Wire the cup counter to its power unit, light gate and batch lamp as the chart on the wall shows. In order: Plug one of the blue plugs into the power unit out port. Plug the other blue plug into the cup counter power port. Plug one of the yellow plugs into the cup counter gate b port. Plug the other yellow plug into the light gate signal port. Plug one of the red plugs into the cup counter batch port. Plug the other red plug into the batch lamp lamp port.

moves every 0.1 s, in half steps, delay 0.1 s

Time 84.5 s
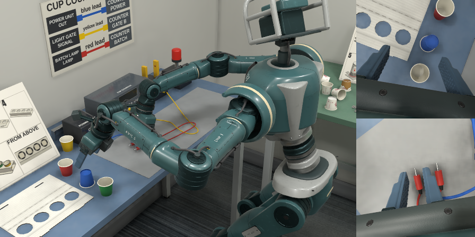C529 R456725610475595481442501582024e535667661 L425698544454586522542500591080e507666487

R503516503
R508518502500498500500
R510518503e503500511
R510514508
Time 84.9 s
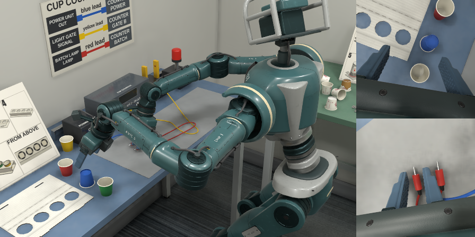C529 R457729611475595481442501581024e535668662 L425698544454586522542500591080e507666487

R510508508
R510506508
R507502504
R505502504
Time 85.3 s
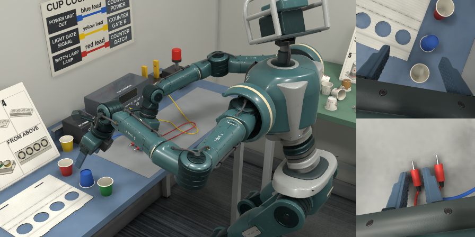C529 R459731612475595480442501581024e536668665 L425698544454586522542500591080e507666487

hold
hold
hold
R502502501501500498476
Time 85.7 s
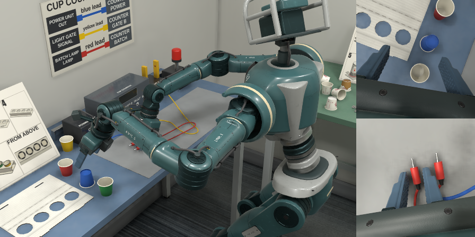C529 R459731612475595480442501581024e536668666 L425698544454586522542500591080e507666487

hold
hold
hold
hold
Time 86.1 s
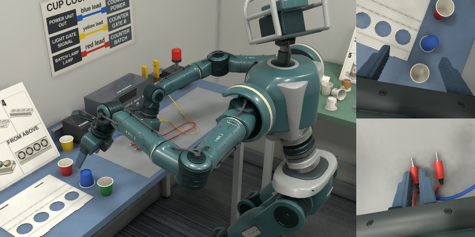C529 R460731613475595481442501581011e536668666 L425698544454586522542500591080e507666487

hold
hold
hold
R499492496
R499482491
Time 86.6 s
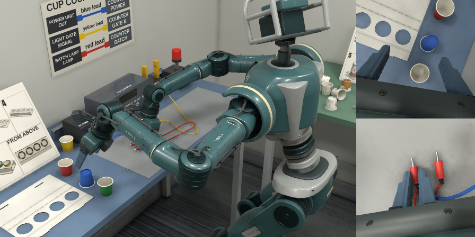C529 R460731612475595481442501581011e536668666 L425698544454586522542500591080e507666487

R500468487
R508460488500504500500
R526454498500512500500
R544454514499520502500e515450549
